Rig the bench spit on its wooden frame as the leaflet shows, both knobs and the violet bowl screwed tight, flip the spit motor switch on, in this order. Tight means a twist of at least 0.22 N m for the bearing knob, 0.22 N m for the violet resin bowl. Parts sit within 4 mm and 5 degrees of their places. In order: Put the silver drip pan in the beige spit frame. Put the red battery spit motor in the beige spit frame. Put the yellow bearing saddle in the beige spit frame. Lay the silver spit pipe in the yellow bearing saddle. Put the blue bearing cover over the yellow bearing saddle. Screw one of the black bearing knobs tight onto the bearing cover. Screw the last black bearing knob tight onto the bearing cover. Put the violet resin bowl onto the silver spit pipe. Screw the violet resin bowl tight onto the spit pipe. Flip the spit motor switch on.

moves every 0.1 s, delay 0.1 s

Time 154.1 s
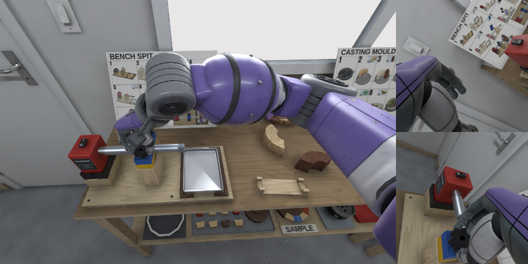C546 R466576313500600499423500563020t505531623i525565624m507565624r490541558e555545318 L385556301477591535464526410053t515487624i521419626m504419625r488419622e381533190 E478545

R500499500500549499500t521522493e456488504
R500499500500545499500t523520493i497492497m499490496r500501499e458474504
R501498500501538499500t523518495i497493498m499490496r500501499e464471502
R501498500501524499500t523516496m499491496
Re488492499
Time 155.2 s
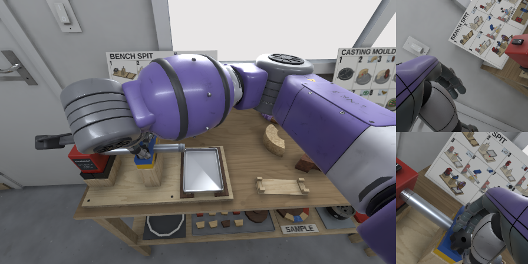C546 R466576313499600501489499599018t498532621i526563624m506567625r490543556e538535319 L385556301477591535464526410053t515487624i521419626m504419625r488419622e381533190 E478545

Rt502498500i500502500m500501500
Rt502497500i500502500m500502500
Rt504492501i499505500m500506500r500499502
Rt510486502i498511500m500509500r500499505
Rt512489503i498511501m500506501r500499505
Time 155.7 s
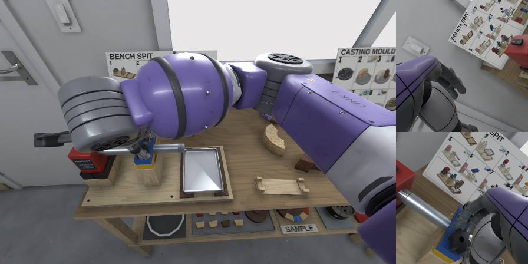C546 R466576313500600500491500600030t501526622i526569625m506572625r490542557e537535319 L385556301477591535464526410053t515487624i521419626m504419625r488419622e381533190 E478545

Rt510495502i499505500m500502500r500499506
R500499500t506499501i499499500r500499505
R500493500t504501501m500499500r500499504e500489501
R500486500e499478501
R500481500r500500501e500472501
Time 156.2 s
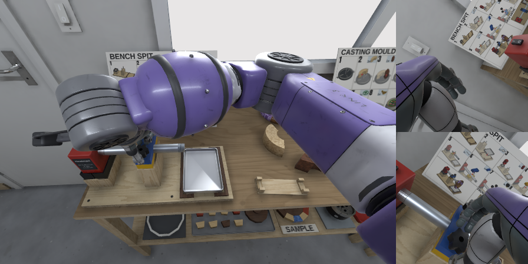C546 R466574313500600500491500600043t514518624i524576625m506576625r490540565e537531320 L385556301477591535464526410053t515487624i521419626m504419625r488419622e381533190 E478545

R500480500t501500500r500500501e500472500
R500486500e501482500
hold
hold
hold
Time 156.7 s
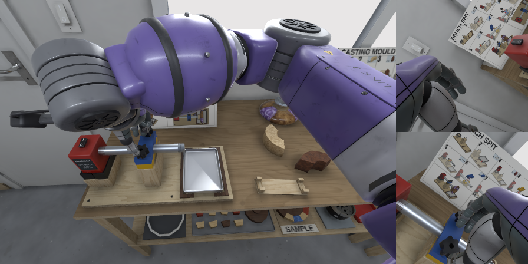C546 R466567313500600500491500600043t515518625i524575625m506576625r490540566e537523320 L385556301477591535464526410053t515487624i521419626m504419625r488419622e381533190 E478545

R507499511500502502500t500495500i500506501m500505500e513491501
R515497522499504504500t500489500i500511501m500511500e528480501
R523495532499506506500t500484500i500516500m500516500e540480500
R527494538500507508500t500487500i500512500m500513500e547492499
R528494541500508509500e545502497
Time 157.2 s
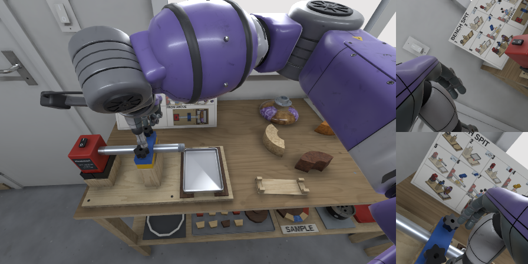C546 R473566323493600500498500600069t515505625i524589626m506589626r490540566e553517320 L385556301477591535464526410053t515487624i521419626m504419625r488419622e381533190 E478545

R529494542500508509500
R529494542501508509500
R528495541501508508500
R528494541501508508500
R529494542501508508500
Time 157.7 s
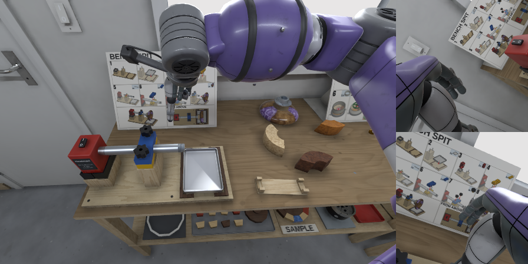C546 R488562346477597503512500599078t515500625i524593626m506593625r490540566e574521316 L385556301477591535464526410053t515487624i521419626m504419625r488419622e381533190 E478545

R528495540502507508500
R527495539502507508500
R523496534502507507500
R518496527502505506500
R510498514
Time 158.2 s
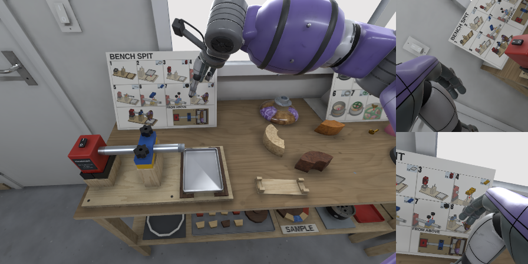C546 R502559366464593509525500597078t515500625i524593626m506593625r490540566e584524311 L385556301477591535464526410053t515487624i521419626m504419625r488419622e381533190 E478545

R503499504501501501500
hold
hold
B500500499
B500500490
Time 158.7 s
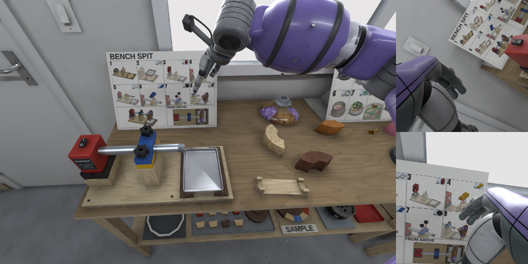C546 R503559368463592510527500596078t515500625i524593626m506593625r490540566e585524311 L385556301477591535464526410053t515487624i521419626m504419625r488419622e381533191 E478545

B500499475
B500499457
B500500444
B500500436
B499499433
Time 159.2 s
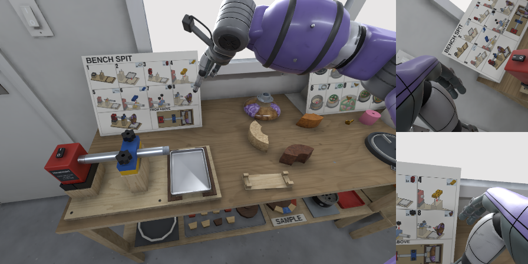C546 R503559368463592510527500596078t515500625i524593626m506593625r490540566e587524309 L385556301477591535464526410053t515487624i521419626m504419625r488419622e380533194 E478545

B499499438
B500500446
B500500461
B500500477
hold
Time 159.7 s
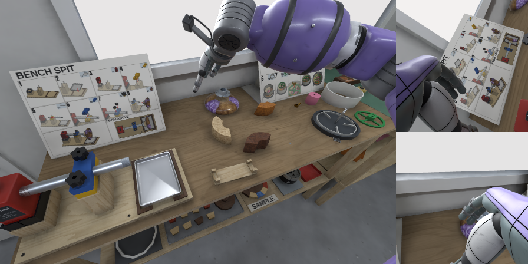C546 R503559368463592510526500596078t515500625i524593626m506593625r490540566e585524310 L385556301477591535464525410053t515487624i521419626m504419625r488419622e381533191 E478545

hold
hold
hold
hold
hold
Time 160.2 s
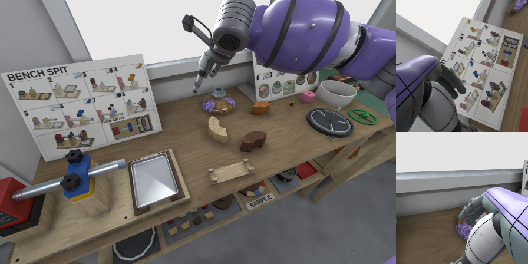C546 R503559368463592510527500596078t515500625i524593626m506593625r490540566e585524311 L385556301477591535464526410053t515487624i521419626m504419625r488419622e381533190 E478545

Re498509501
Re496518502
Re495522502
Re495523501
Re494523501
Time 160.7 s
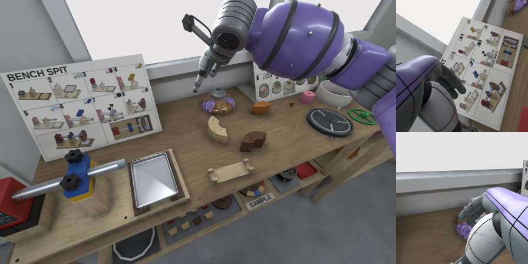C546 R503559368463592510526500596078t515500625i524593626m506593625r490540566e583533311 L385556301477591535464526410053t515487624i521419626m504419625r488419622e381533190 E478545

Re494524500
Re491525500
Re489524500
Re490522499
hold
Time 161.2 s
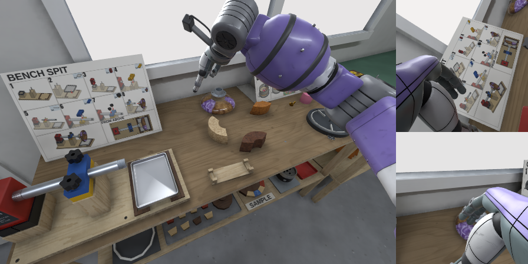C546 R503559368463592510526500596078t515500625i524593626m506593625r490540566e579543311 L385556301477591535464526410053t515487624i521419626m504419625r488419622e381533190 E478545

hold
hold
hold
R505505507501503503500
R511511514502507507500
R517517520503510510500
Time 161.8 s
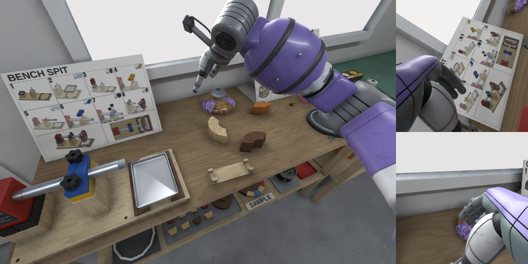C546 R504560370462592512528500596078t515500625i524593626m506593625r490540566e579547311 L385557301477591535464526410053t515487624i521419626m504419625r488419622e381533190 E478545

R520520524505511512500
R521522526506512513500
R521523526506513513500
R521524526507513512500
R520524526508513512500
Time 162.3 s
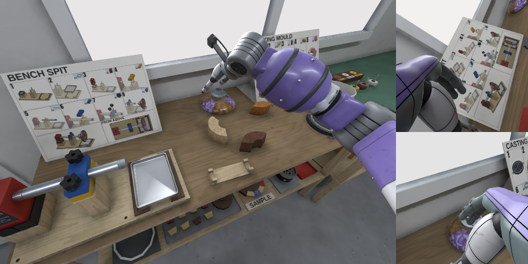C546 R515571384446579530549500587078t515500625i524593626m506593625r490540566e587556303 L385557301477591535464526410053t515487624i521419626m504419625r488419622e381533190 E478545

R520524526508513512500
R520524525508512511500
R519525525509512511500e496517493
R519527526510513511500
R519528526510513510500
